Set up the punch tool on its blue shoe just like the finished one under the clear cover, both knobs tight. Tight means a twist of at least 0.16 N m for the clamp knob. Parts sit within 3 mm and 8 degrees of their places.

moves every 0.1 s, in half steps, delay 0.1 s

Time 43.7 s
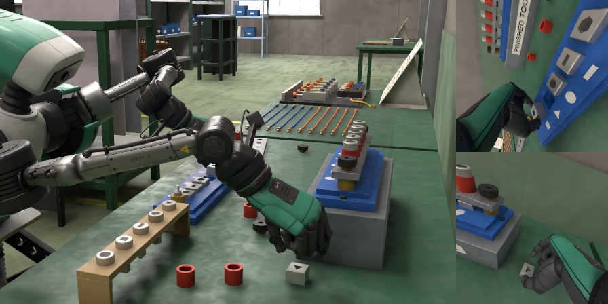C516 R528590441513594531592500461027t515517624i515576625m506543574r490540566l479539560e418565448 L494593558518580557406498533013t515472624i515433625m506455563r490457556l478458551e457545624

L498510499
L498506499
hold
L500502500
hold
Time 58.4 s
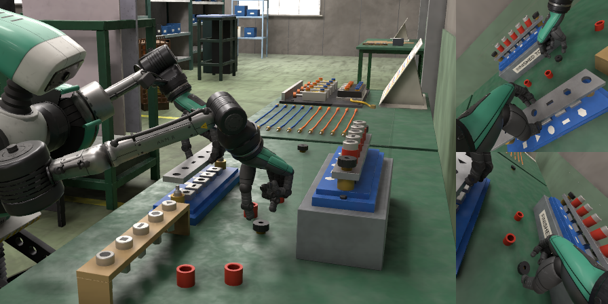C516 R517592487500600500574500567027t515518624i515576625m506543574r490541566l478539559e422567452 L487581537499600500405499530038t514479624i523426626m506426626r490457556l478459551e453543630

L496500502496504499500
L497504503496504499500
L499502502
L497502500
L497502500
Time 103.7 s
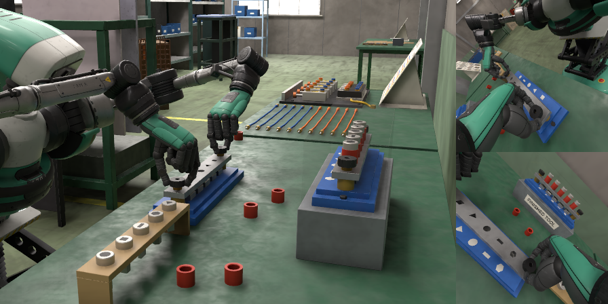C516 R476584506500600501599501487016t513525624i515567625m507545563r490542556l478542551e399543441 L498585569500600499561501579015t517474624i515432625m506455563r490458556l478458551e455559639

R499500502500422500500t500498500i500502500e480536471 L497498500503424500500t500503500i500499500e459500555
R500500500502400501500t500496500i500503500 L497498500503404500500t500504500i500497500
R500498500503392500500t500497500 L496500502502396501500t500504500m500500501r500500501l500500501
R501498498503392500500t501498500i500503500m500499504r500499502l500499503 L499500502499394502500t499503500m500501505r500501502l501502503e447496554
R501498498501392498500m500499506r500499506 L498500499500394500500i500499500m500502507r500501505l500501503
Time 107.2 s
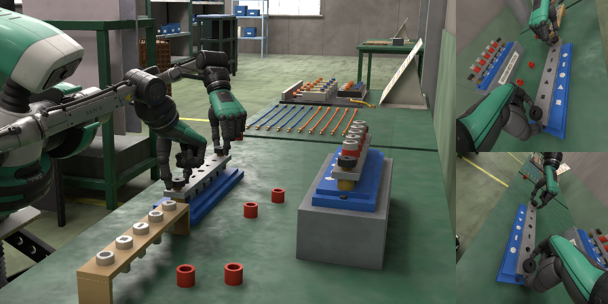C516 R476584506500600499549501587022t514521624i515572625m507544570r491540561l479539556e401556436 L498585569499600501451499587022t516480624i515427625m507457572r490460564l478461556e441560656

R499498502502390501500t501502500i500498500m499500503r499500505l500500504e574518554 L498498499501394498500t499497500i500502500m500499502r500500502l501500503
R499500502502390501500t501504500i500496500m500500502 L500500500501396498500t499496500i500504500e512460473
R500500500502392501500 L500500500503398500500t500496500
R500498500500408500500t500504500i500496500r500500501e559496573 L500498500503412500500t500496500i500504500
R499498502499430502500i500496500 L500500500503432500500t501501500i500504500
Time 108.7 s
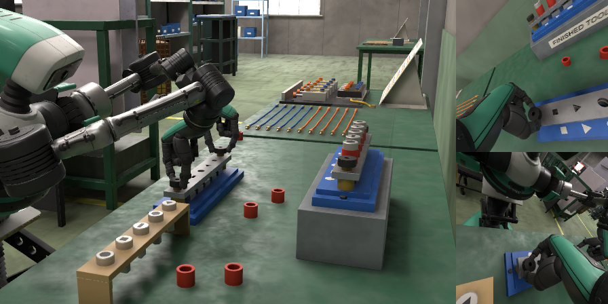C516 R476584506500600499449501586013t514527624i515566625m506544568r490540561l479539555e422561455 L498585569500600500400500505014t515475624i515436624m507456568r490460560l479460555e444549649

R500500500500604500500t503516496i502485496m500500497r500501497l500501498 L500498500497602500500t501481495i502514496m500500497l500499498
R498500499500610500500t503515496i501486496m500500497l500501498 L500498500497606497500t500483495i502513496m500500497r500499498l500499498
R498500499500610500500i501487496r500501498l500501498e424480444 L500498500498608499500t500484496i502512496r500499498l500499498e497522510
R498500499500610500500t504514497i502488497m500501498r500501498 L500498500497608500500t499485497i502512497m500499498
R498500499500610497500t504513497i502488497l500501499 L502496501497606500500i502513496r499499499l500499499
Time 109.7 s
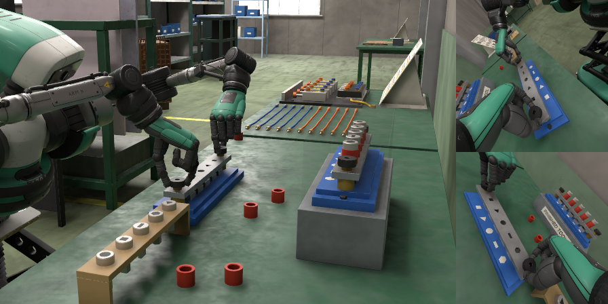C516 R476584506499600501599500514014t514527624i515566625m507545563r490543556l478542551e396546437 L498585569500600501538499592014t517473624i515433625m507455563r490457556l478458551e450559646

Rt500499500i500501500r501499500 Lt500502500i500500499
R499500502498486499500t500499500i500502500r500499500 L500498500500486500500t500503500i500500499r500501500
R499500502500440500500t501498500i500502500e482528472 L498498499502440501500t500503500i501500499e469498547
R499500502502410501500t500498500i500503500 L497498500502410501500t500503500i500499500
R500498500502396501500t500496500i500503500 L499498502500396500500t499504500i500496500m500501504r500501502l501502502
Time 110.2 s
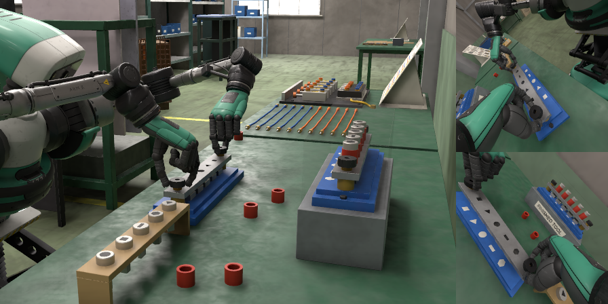C516 R476584507499600500599501516018t514524624i516569625m507545563r490542556l478542551e397544439 L498585569500600501535499594018t517476624i515431625m507455563r490458556l478458551e453558643

R501500498501390498500t500497500i500503500m500499504r500499502l500499503 L499502502500390500500i500496501m500501506r500501506l500501503
R501500498503390500500m500498507r500499506e527544499 L498500499500390500500t498502500l501502506e450496547
R501500498503390500500t501499500m500498508r500499505l501498506 L498500499498390499500m499500506l500500504
R500498500503390500500i500501500m500500506l500499503 L498498499498390499500m499500506r500500502l500500502
R499498502502390501500m500501505r500500502l500500503e569526545 L498498499500390500500r500500502l500500502
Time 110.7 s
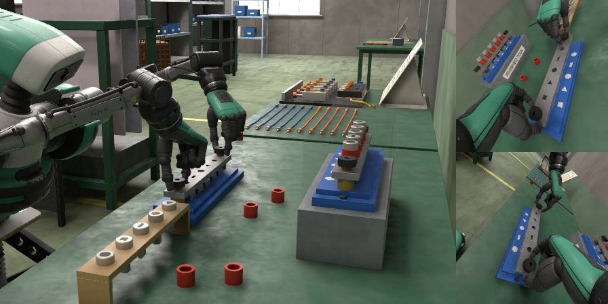C516 R476584506500600499539501592022t515521624i516572625m507543570r490540561l478540555e402556436 L498585569499600500439499579023t515479624i515427626m506456570r490459562l478460556e440558656

R500498503502390501500r500500502l500500502 L500500500501392498500m500500502r500500502
R502498501502390501500e576504574 L500500500501392498500m500500501r500500502e522452461
R500500500502400501500r500500502 L500500500503400500500r500500502l500500501
R499498502499418502500r500500502l501500501 L500498500503418500500e535468446
R499500502499444502500 L498500499503444500500
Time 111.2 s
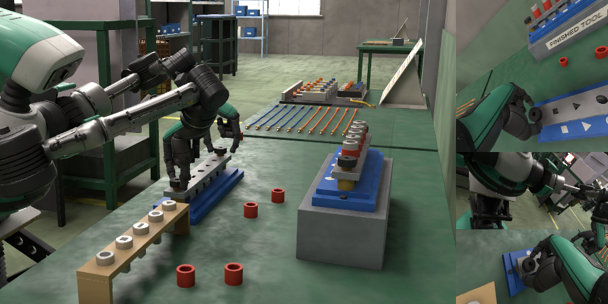C516 R476584506501600501448500585023t515521624i516573625m507544574r490540564l478540558e420560452 L498585569500600499400500497023t515479624i515427626m506456574r490459565l478460558e443549650

R499498502499474502500r500500502 L498500499503474500500r500500501l501501501
Rl500499501
hold
L499500502
R500500500500510500500t500505500i499496500 L499500502500510500500t500495500i500506500
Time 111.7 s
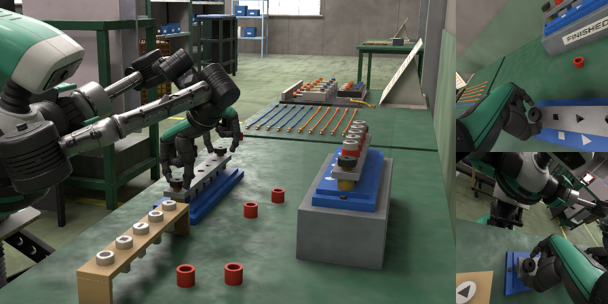C516 R476584506500600500433500574023t515521624i516573625m507544574r490540566l479539559e424560458 L498585569500600500402500479023t515479624i515427626m506456574r490460566l479461560e447547645

R500500500500526500500 L497500500500526500500
R498500499500540500500i500495500e473496464 L497500500500542500500i500506500
R498500499500550500500t500504500i500495500 L497498500498550499500t500499500i500502500
R497498500500556500500t500504500i500495500 L497498500498554499500t500493499i501508498m500500499r500500499l500500499
R498500499500556500500t501500500i500499500 L500500500499556502500t501483496i502517495m500500497r500500497l500500497
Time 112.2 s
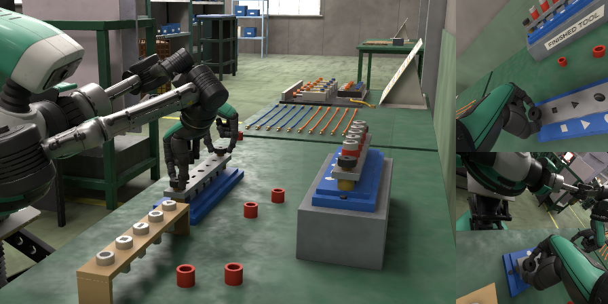C516 R476584506500600500460500592015t515525624i515568626m507544574r490540566l479539560e420560452 L497585569500600500401500511016t516476624i515433626m506456574r490460566l479461560e444551650

R498500499500556500500t502511497i502490497m500500499r500500498l500500499 L500498500499556502500t502476492i504524491l501500497
R498500499500556500500t503520494i503481494m500500497r500500497l501500497e461494462 L500498500498556499500i503522492m500500497r500500497
R500498500500550500500t503523492i503478492 L500498500498552499500t501476493i503523492m500500497r500500497l501499497
R500498500501542498500t503523492i503477492m500500497r500500497l501501497 L500498500498542499500t501477493i502522492m500500497e492510509
R500498500501536498500t503523493m500500497r500500497l501500497 L500498500500534500500t501478493m500500497r500500497
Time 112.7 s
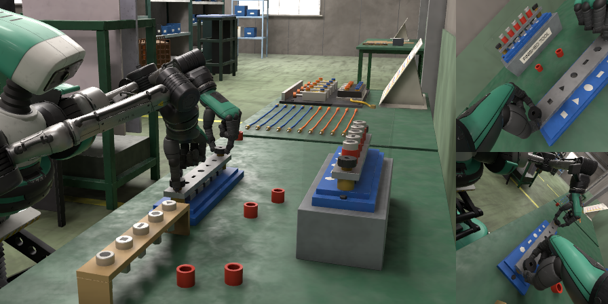C516 R476585506499600500509500600012t515527624i515566625m507544571r491540563l479539557e410559442 L498585569500600500418500557013t516474624i515435625m506456569r490460562l479461555e440558656

R498498499498532499500m500500497 L499498502500532500500t500479494i503519494m500500497r500500497l500500498
R500498500500532500500t503522493i504478493m500500497r499500497l500500498 L499498502499534502500t500481495i503517495m500500497l500500498
R500498500500532500500t503520493i503479493m500500497r499500497l500500498 L499498502497534500500t500483495i503516495m500500497r500499497l500500498
R498498499500532500500t502519494i502481494m500500497e478484489 L500498500498532499500t500485496i503515495m500500497l500499498
R497498500498532499500t502518495i501482494m500500497r500501498l500501498 L500498500500532500500t499487497i502514496m500499498
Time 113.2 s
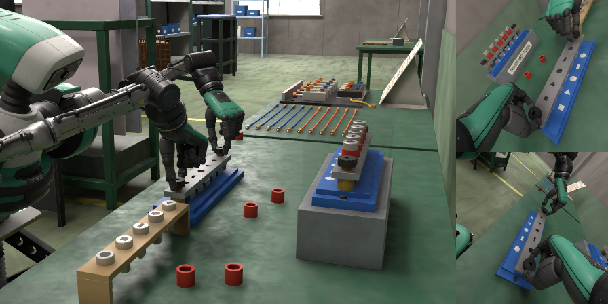C516 R476585506499600500539500592012t515527624i516566625m507544567r490540559l479539553e404558437 L497585569500600500439500580013t516473624i515435625m506456565r490459558l479460552e440560657

R498498499498534499500t502517495i502483495m500500497r500501498 L500496500500532500500r500499499l500499499
R500498500500532500500i503484495m500501498 L500498500500532500500m500499499l500499499
R500498500500532500500t503516496m500501498r500501499l500501499 L500498500500532500500r499499499
R500498500500532500500 L500496500500534500500
R498498499500532500500r500502499l500501499 L500496500500534500500i502513496r499499499e509496489
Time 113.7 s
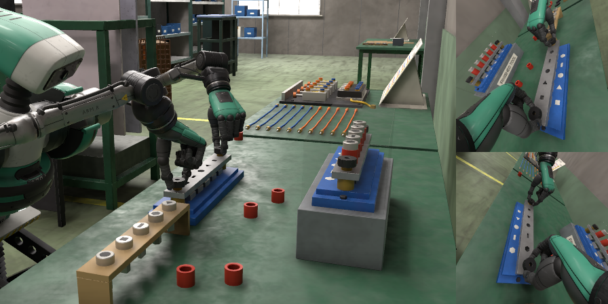C516 R476585506500600500565500576013t515527624i516566625m507545563r490541557l478541551e399555435 L497585569500600500466500594014t516474624i515435625m506455563r490458556l478458551e442561656

R497498500500532500500t502517495 L500496500500532500500i502512496
R497498500498534499500e487476503 L500496500500532500500t499487497r500499500
R500498500498534499500 L502496501498532499500
R500498500500532500500 L499496502500532500500t499486496i502513496
R500498500500532500500 L500496500500532500500t499486496i502515496
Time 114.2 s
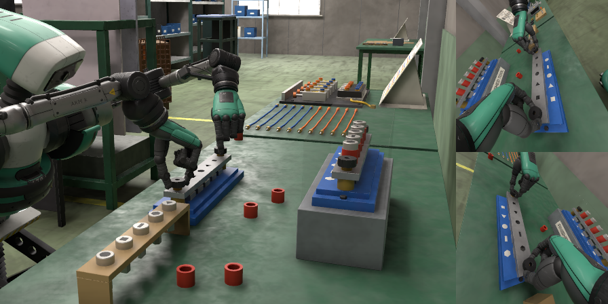C516 R476585506500600500585500553013t515527624i516566625m507545562r490543556l478541551e396550435 L497585569500600500496500600014t517474624i516434625m506455563r490457556l478458550e445560653

R500498500500532500500t503518495i502483495 L500496500500534500500t499486496
R497498500497532500500 L500496500500534500500t499485495i502516495e517494480
R498498499497534500500 L500496500500532500500
R500498500500534500500 L500496500500532500500
R500498500500532500500 L500496500500532500500
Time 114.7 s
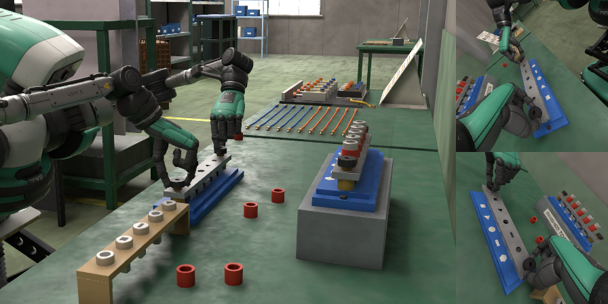C516 R476584506500600500597500525013t514527624i516566625m507545562r490543556l478541551e395546436 L497585569500600500526500597013t517473624i516434626m506455563r490457556l478458550e449560648

R498498499500532500500 L500496500500532500500t498484496i502518495
R498498499500538500500t505517495i501484495e506474518 L502496501501538498500t498483495i502518494
R498498499497548500500 L502496501501548498500i502519494
R500498500497542500500t507517495 L500496500500542500500t498485496i503518494e518488466
R500498500500522500500
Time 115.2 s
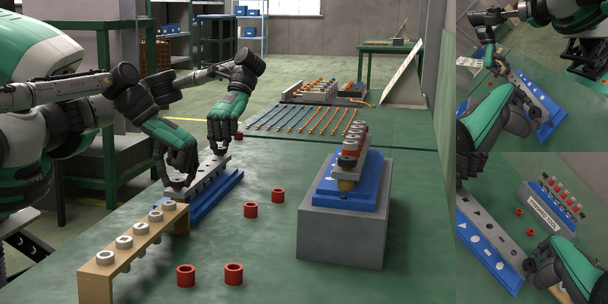C516 R476585506500600500599500490013t511527624i515566625m507545562r490543556l478541551e397541441 L497585569500600499559500581013t517473624i515434626m506455562r490457556l478458550e455560640

Rt509516496i502486496 Lt498486496i503517495
Rt510517496i502486496 L500496500503500500500
hold
hold
R499498502 L500498500500500500500
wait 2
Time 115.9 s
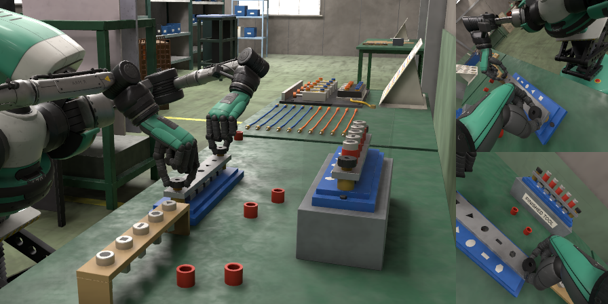C516 R476584506500600501599500485013t512527624i516566625m507545562r490543556l478541551e398539442 L497586569500600499563501577013t516473624i516434626m506455562r490457556l478458550e456559638

hold
R499498502500476500500t506511498i501491498 L500496500503472500500t499492498i501510497
R499498502500446500500t501502500i500498500 L500496500503444500500t500499500i500502500
R499498502500420500500t499499500i500501500 L500496500501418498500t500501500i500499500
R499500502502404501500t498498500i500501500e490548471 L502496501500400500500t500501500i500498500e448500566
R500500500502396501500t498498499i501501499 L499498502500394500500t501501500i500498500
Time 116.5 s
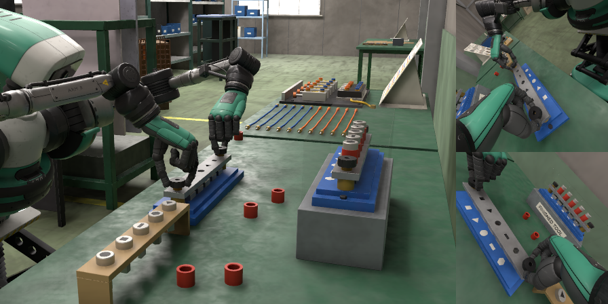C516 R476584506500600500598500520015t514526625i515568626m507545562r490543556l478541551e396545437 L498585569500600501532499595016t516475624i516433626m506455562r490457556l478458550e451560645

R500498500503392500500t499497500i500502500 L497500500500392500500t501502500i500498500
R500500500503392500500t500495500i500504500m500499503r500499502l500499502e539544506 L498500499500392500500t500505500i500495500m500501503r500501502l500501502
R500500500503392500500t502496500m500499506r500499504l500499503 L498500499500392500500t499504500m500501506r500503504l500501503e472488521
R500500500502392501500m499500507r500497505l501498506 L499500502500392500500r500502506l501502506
R500500500500392500500m499500506r500499506l500500504e573518553 L499500502501392498500i499499500m500500506r500501504l500500504
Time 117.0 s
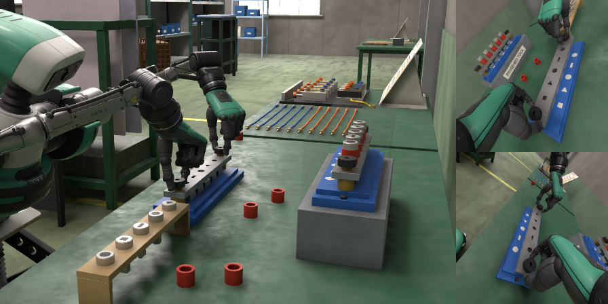C516 R476584506500600500538500593022t513521624i515572625m507544565r490542558l478541552e403557437 L498585569499600500438499579022t516479624i516427626m506456565r490458558l478459552e440559657

R500500500500392500500m500500506l500500502 L500502500503392500500m500500506l500500502
R500498500502396501500m500500502r500501503l500500502e571502575 L500500500501394498500r500500502l500500502
R497500500500412503500m500500502r500500502 L500500500501410498500
R497498500499432502500m500500502r500500502 L500498500503430500500m500500502r500500502e524460452
R497500500497460500500m500500502l500500502 L499498502503460500500m500500501r500500502l501500502
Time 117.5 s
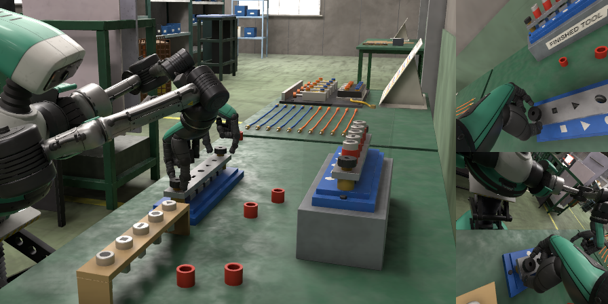C516 R476584506500600501448499585023t514520624i515573625m506544572r490541564l478540557e421560453 L498585569500600499400500497023t515480624i515426626m506456573r490460563l478460557e444550649

R500500500 Lr500500502
Lr500500502
Rl501499501 Ll500501501
R498498499498502499500t501502500i500497500 L498500499502502501500t499497500i500505500
R498498499500518500500t501504500i500495500 L498500499500518500500t499495500i500507500
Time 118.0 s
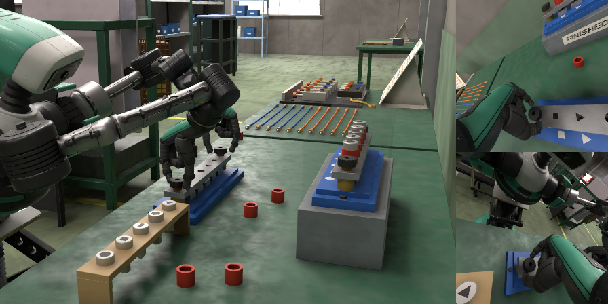C516 R476584506500600500434500575023t514520624i515573625m506544574r490541566l478539559e424560458 L498585569500600499402500479023t515480624i515426626m506457574r490460566l479460559e446547645

R497498500500534500500i500495500 L498498499500534500500t500495500i500507499
R497500500500546500500t500504500i500495500 L499498502500546500500t500496500i500506499
R498500499500554500500t500503500i500495500e466496456 L497498500500554500500t500501500i500502500
R498500499500556500500t500503501i500499500 L497498500498556499500t501491498i502511498m500500499r500500499l501500499
R500498500500556500500t500503500 L498498499498556499500t501480494i503521493m500500497r500500497l501500497e480524530
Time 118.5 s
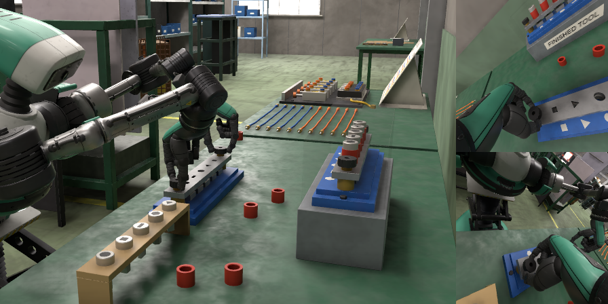C516 R476585506500600500461500592016t515525624i515568626m506544574r490541566l479539560e419560450 L497585569500600500401500512016t515475625i515433626m506457574r490460566l478461560e443551651

R500498500500556500500t500503499i500493498 L500500500498556499500t502475492i504527490
R498498499500556500500t502513496i502483495m500500498r500500498l500501498 L498498499499556502500t502478493i504524491m500500497r500500497l501500497
R498500499500556500500t503522493i503475492m500500497r500500497l501500497e456490466 L497498500499556502500i504523492m500500497r500500497l501499497
R500498497500556497500m500500497l501500497 L500498500498556499500t502479494i504522493m500500497
R500498497500556497500t505521494i503478493m500500497r500500497l501500497 L498498499498556499500t502481494i504521493m500500497r500500497l500500498
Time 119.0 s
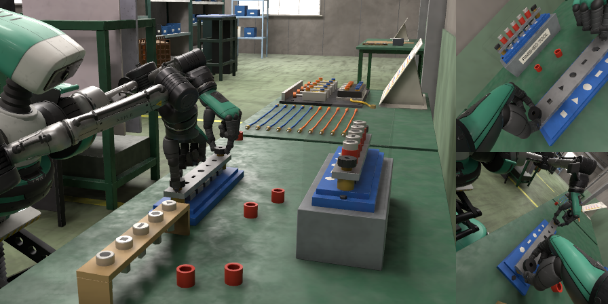C516 R476585506499600500512500599013t513526624i515565625m506544572r490541564l479539558e408559440 L497585569499600500420499560013t515473624i515435625m507456570r490460562l479461556e440557657

R501498496500554500500t508520494i504480493m500500497r500500497 L498498499500554500500t501482495i503520494m500500497r500499497l500500498e504506498
R502498494500542500500t510518495i503482494m500500497l500500498 L498498499500542500500t501484496i502518494m500500497l500500498
R501498496498528499500t511516496i502484495m500500497r500500497l500500498 L500498500500526500500t501485496i502517494m500500497r500499497l500499498
R501498496498522499500t511514496i500485495m500500497l500500498 L500498500500520500500t501486496i502515495m500500497
R498500499500496500500t512514497i500486496m500500497r499501497l500501498 L498498499500498500500t501487497m500499498r500499498l500499499
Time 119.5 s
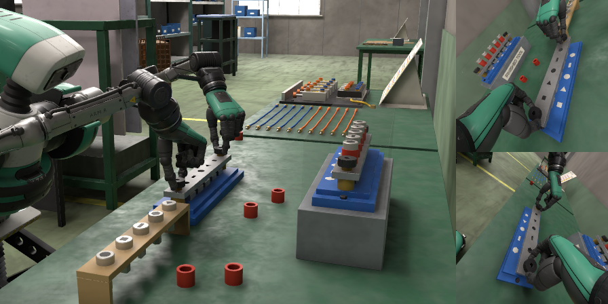C516 R476584507499600500550500587012t509527623i517565625m506544568r491540560l479539555e401556436 L497585569500600500450500587013t515474624i515435625m507456565r490459558l479460553e440559657

Rt513515497m500500497l500501498 L498498499m500499498l500499499
Rm500500497 Li502515496r500499499
Li502514496r499499499l500499499
Rt512515496m500501499r500501499l500501499
Rt512513497i501487496 L500498500500502500500
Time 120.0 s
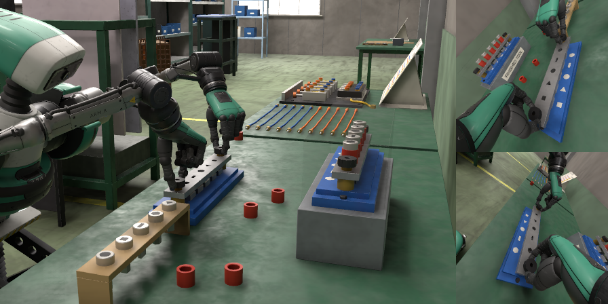C516 R476584507499600501548500588013t511527624i516565626m506544563r490541557l479540552e401556436 L497585569500600500450500586014t514474624i515435625m507455563r490458556l478459551e440559657

Rt511512497i500488496r500501499 L500498500500516500500
Rr500501499 L500498500500530500500
Rt503512497 L498498499500538500500
Rt499513497i502486496 L498498499498540499500
Rt498514496i502484495 L500498500498540499500
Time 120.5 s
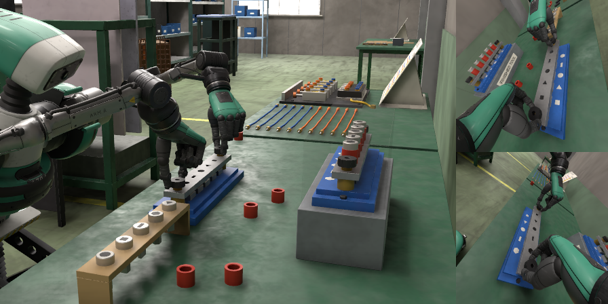C516 R475585507499600500548500588012t521528624i515565625m506545563r490542556l478541551e401556436 L497585569500600500467500594014t515474624i515435625m507455562r490457556l478458551e442560655

Rt498514496l500501500 L500498500500540500500
L500498500500540500500e514492480
Rt498513496i502485495 L500498500500540500500t499490498i502510498r500499500
L498498499500540500500t497494499i501507499m500500501l500500501
L498498499500540500500t496493498i501508498r500500501
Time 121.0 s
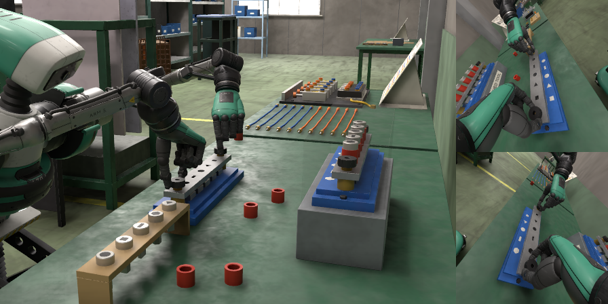C516 R475585507499600500548500588011t520529624i515565625m506545563r490543556l478542551e401556436 L497585569500600500503500600014t518474624i515434626m507455562r490457556l478458551e446559651

R504498495t497512497i502485496 L500498500500540500500t496492498i502509497
L501498498500538500500i502510497l501500500
L501498498500528500500t496492498i502511497r500500499
L500498500500518500500t496488497i502515496
Rt496511497i502486496 L501500498502514501500t496485496i503517495
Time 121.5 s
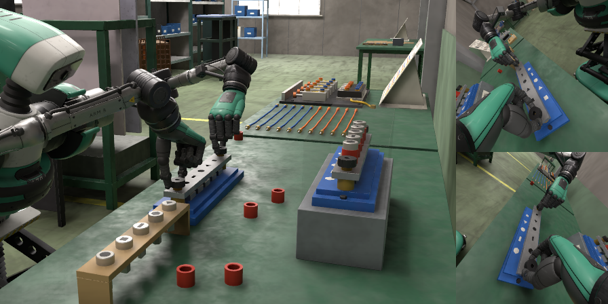C516 R475584507499600500548500587011t520528624i515565625m506545563r490543556l478542551e401556436 L497585569500600500536500593014t518474624i515434625m507455563r490457557l478458551e451560645

Rt495510497i502487496 L501500498502514501500m500500499
Rt495509497i502488496 L503500500500514500500t495484496i503517495
Ri502488497 L503500500500512500500t494485496
L501498498500512500500
Rt495512497i502486496 L501498498500514500500e503490490
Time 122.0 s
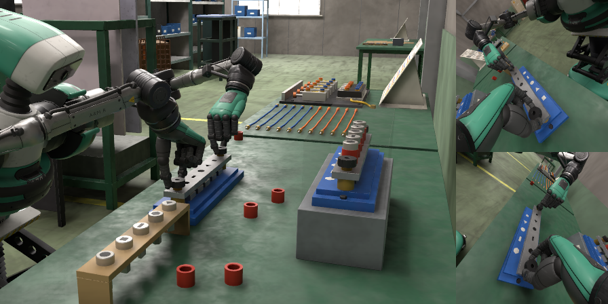C516 R475585507499600500549500587012t519528624i515565625m506545563r490543556l478542551e401556436 L497585569500600500548500588013t519473624i515434626m507455562r490457556l478458551e453560642

L501500498501514498500t493488496i502515495r500499500
L501500498501514498500i503515496
Rt494511497 L501500498500514500500t492489497i502514496
L504498498500514500500t492488497i503515496
Rt494510497i502487496 L504498498500514500500t492487496
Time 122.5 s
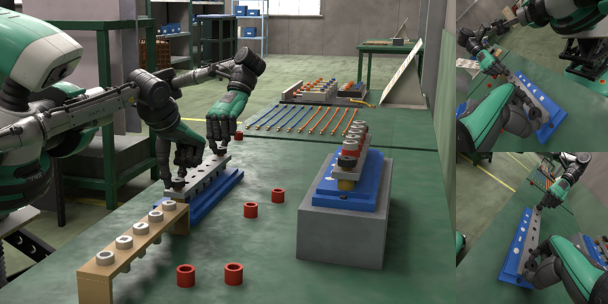C516 R475584507499600500549500587012t519528624i515565625m506545563r490543556l478542551e401556436 L497585569500600500558500581014t519474624i515435625m507455562r490457556l478458551e455559639

Rt493509497i502488496 L501500498502514501500i503516495
L501500498502514501500t495488497i502515496
L501500498501514498500
Rt493512497i502486496 L500500500501514498500
Rt493514496i502484495 L500500500500512500500
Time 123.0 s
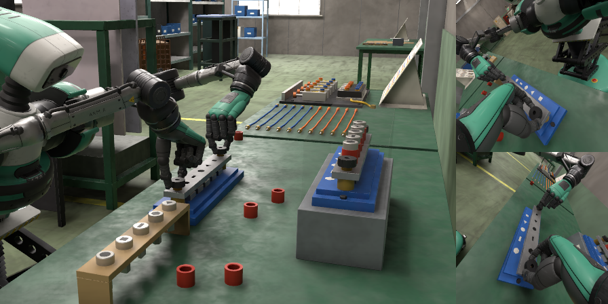C516 R475585507499600500549500587012t518528624i516564625m506545563r490543556l478542551e401556436 L497585569500600500568500574014t516473624i515434626m507455562r490457556l478458551e457559636

Rt493515496i502483495 L500500500500508500500t495489497i503515496
Lt495490497i503514496
Rt493513496 L500500500i503513496
Rt492512496i502485495 Lt498491498i502512497
Rt492510497i502487496 L499500502502496501500t499493499i501509498
